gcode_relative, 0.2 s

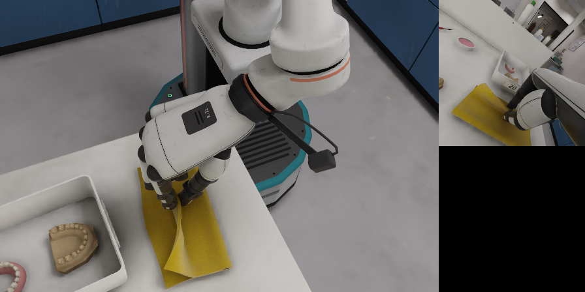R 573 -390 46, -1 -18 -98, -10 -98 18, 0, tips 21 53 178, 24 73 178, 9 64 89, -14 61 80, -31 60 72. Camera 843 -456 600, -50 25 -83, 39 92 4

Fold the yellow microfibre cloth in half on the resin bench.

G91 G1 X-0.7 Y-4.5 Z-2.9 A1.6 B0.2 C0.0 S0.0
